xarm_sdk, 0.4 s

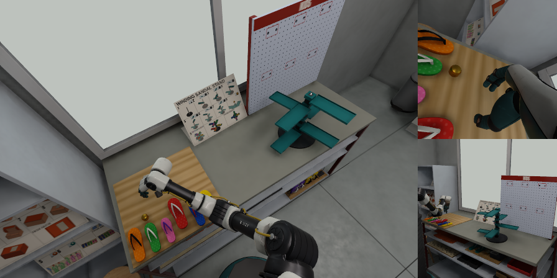R 615 -299 110, 0 0 -100, 90 43 0, 54, tips 15 12 124, 24 82 125, 6 81 126, -10 40 66, -21 39 60. Base. Camera 125 -57 1025, 28 -54 -79, -94 -31 -12
arm.set_servo_cartesian([615.1, -298.6, 110.4, -179.8, 0.0, 115.2])
arm.set_gripper_position(480)
arm.move_thumb(14.6, 12.2, 124.4)
arm.move_index(23.9, 81.6, 125.3)
arm.move_middle(6.1, 81.1, 125.6)
arm.move_ring(-9.7, 40.4, 66.0)
arm.move_little(-21.1, 38.7, 59.9)
base.move(0.0, 0.0, 0.0)

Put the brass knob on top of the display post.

arm.set_servo_cartesian([614.5, -298.3, 110.9, -179.9, 0.0, 115.2])
arm.move_thumb(14.5, 12.4, 124.4)
arm.move_index(24.2, 81.9, 125.2)
arm.move_middle(6.0, 80.9, 125.6)
arm.move_ring(-9.8, 40.5, 66.1)
arm.move_little(-20.8, 38.6, 59.9)
base.move(-0.2, 18.2, 7.5)
